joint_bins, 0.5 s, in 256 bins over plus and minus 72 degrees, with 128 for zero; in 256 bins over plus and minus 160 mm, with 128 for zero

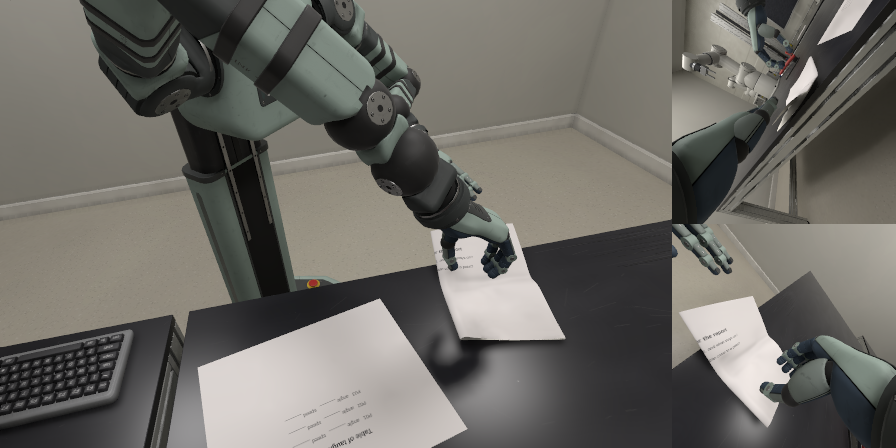R joints 130 23 22 107 3 -1 -52, 529 -122 887, -1 1 -100, 75 66 0, 31, tips 17 20 105, 18 65 106, 4 62 106, -10 61 102. L joints 19 47 115 139 -25 62 -156, 406 82 830, 38 -5 -92, -80 47 -36, 25, tips 47 -87 62, 22 -121 81, 4 -129 85, -15 -122 82. Torso joints 691. Camera 627 -519 1258, -50 62 -60, 82 57 -9

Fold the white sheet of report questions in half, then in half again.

128 128 128 128 128 128 128 71 141 175 95 131 162 112 128 175 111 125 170 115 128 128 128 128 128 128 128 79 128 128 128 128 128 128 128 128 128 128 128 128 128
